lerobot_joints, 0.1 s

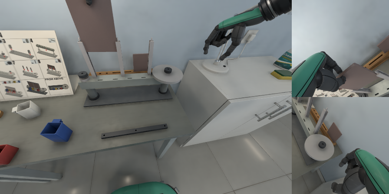R joints 76 56 -15 99 80 -101 -7, 553 -325 253, 0 0 -100, 83 55 0, 29, tips 15 16 124, 15 77 126, 6 44 74, -10 40 66, -21 39 60. L joints 132 21 -73 78 63 -107 46, 614 90 383, 9 25 -96, -99 -6 -10, 0, tips 16 -41 123, 17 -53 125, 7 -44 64, -10 -43 57, -21 -42 52. Torso joints 116. Base. Head -8 30. Camera 221 -13 403, 66 -12 -74, -13 -99 4
{"right_j1.pos": 75.6, "right_j2.pos": 56.2, "right_j3.pos": -14.8, "right_j4.pos": 98.9, "right_j5.pos": 80.0, "right_j6.pos": -101.1, "right_j7.pos": -6.8, "right_grip.pos": 30, "right_thumb_x.pos": 14.7, "right_thumb_y.pos": 16.3, "right_thumb_z.pos": 124.2, "right_index_x.pos": 15.4, "right_index_y.pos": 77.2, "right_index_z.pos": 125.7, "right_middle_x.pos": 6.2, "right_middle_y.pos": 43.6, "right_middle_z.pos": 74.1, "right_ring_x.pos": -9.9, "right_ring_y.pos": 40.1, "right_ring_z.pos": 65.8, "right_little_x.pos": -21.5, "right_little_y.pos": 39.4, "right_little_z.pos": 59.6, "left_j1.pos": 132.2, "left_j2.pos": 20.9, "left_j3.pos": -73.3, "left_j4.pos": 78.4, "left_j5.pos": 62.5, "left_j6.pos": -106.5, "left_j7.pos": 46.2, "left_grip.pos": 0, "left_thumb_x.pos": 15.8, "left_thumb_y.pos": -40.8, "left_thumb_z.pos": 123.3, "left_index_x.pos": 16.6, "left_index_y.pos": -53.2, "left_index_z.pos": 124.7, "left_middle_x.pos": 6.8, "left_middle_y.pos": -44.3, "left_middle_z.pos": 64.5, "left_ring_x.pos": -10.1, "left_ring_y.pos": -42.7, "left_ring_z.pos": 57.0, "left_little_x.pos": -21.4, "left_little_y.pos": -41.5, "left_little_z.pos": 51.9, "t1.pos": 116.5, "forward.pos": 0.0, "left.pos": 0.0, "turn_left.pos": 0.0, "pan.pos": -8.0, "tilt.pos": 30.0}

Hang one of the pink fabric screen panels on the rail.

{"right_j1.pos": 75.6, "right_j2.pos": 56.2, "right_j3.pos": -14.7, "right_j4.pos": 98.9, "right_j5.pos": 80.0, "right_j6.pos": -101.1, "right_j7.pos": -6.8, "right_grip.pos": 30, "right_thumb_x.pos": 14.7, "right_thumb_y.pos": 16.1, "right_thumb_z.pos": 124.2, "right_index_x.pos": 15.4, "right_index_y.pos": 77.7, "right_index_z.pos": 125.7, "right_middle_x.pos": 6.2, "right_middle_y.pos": 43.1, "right_middle_z.pos": 73.7, "right_ring_x.pos": -9.9, "right_ring_y.pos": 40.1, "right_ring_z.pos": 65.6, "right_little_x.pos": -21.2, "right_little_y.pos": 39.3, "right_little_z.pos": 58.9, "left_j1.pos": 131.6, "left_j2.pos": 21.5, "left_j3.pos": -73.3, "left_j4.pos": 79.7, "left_j5.pos": 62.4, "left_j6.pos": -106.5, "left_j7.pos": 46.8, "left_grip.pos": 0, "left_thumb_x.pos": 16.4, "left_thumb_y.pos": -45.7, "left_thumb_z.pos": 121.7, "left_index_x.pos": 17.5, "left_index_y.pos": -48.2, "left_index_z.pos": 122.9, "left_middle_x.pos": 6.8, "left_middle_y.pos": -44.2, "left_middle_z.pos": 64.5, "left_ring_x.pos": -10.2, "left_ring_y.pos": -42.0, "left_ring_z.pos": 56.1, "left_little_x.pos": -21.3, "left_little_y.pos": -41.5, "left_little_z.pos": 51.9, "t1.pos": 116.5, "forward.pos": 0.0, "left.pos": 0.0, "turn_left.pos": 0.0, "pan.pos": -7.9, "tilt.pos": 30.0}
